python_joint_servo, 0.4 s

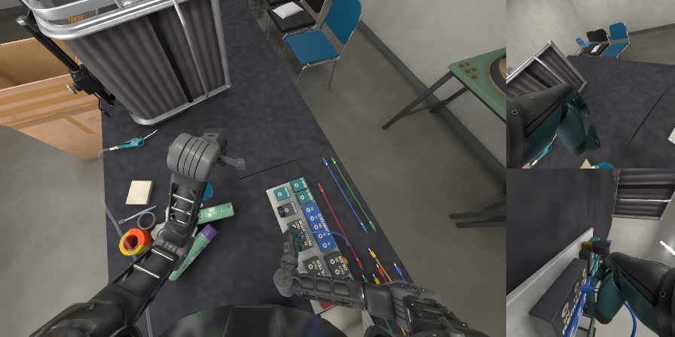R joints -2 38 -86 105 -58 -97 50, 217 -216 74, 35 -77 -53, 91 41 0, 2, tips 17 34 106, 18 57 108, 6 45 63, -11 43 56. L joints 20 1 -27 131 -7 -115 23, 451 90 419, 0 0 -100, -100 0 0, 11, tips 18 -28 106, 18 -65 107, 6 -43 75, -10 -41 66. Torso joints 507. Base. Head 0 69. Camera 216 0 895, 36 0 -93, 0 -100 0
right.servo_j([-0.027, 0.667, -1.495, 1.833, -1.007, -1.694, 0.877])
right.gripper.move(0.002)
right.move_thumb(0.017, 0.034, 0.106)
right.move_index(0.018, 0.057, 0.108)
right.move_middle(0.006, 0.045, 0.063)
right.move_ring(-0.011, 0.043, 0.056)
left.servo_j([0.353, 0.021, -0.475, 2.284, -0.126, -2.010, 0.408])
left.gripper.move(0.011)
left.move_thumb(0.018, -0.028, 0.106)
left.move_index(0.018, -0.065, 0.107)
left.move_middle(0.006, -0.043, 0.075)
left.move_ring(-0.010, -0.041, 0.066)
torso.move(0.507)
base.move(0.000, 0.000, 0.000)
head.move(0.000, 1.200)

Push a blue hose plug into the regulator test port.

right.servo_j([-0.036, 0.653, -1.497, 1.796, -1.012, -1.684, 0.902])
right.gripper.move(0.000)
right.move_thumb(0.021, 0.052, 0.096)
right.move_index(0.022, 0.041, 0.097)
left.servo_j([0.352, 0.021, -0.474, 2.286, -0.126, -2.012, 0.407])
left.move_thumb(0.017, -0.028, 0.106)
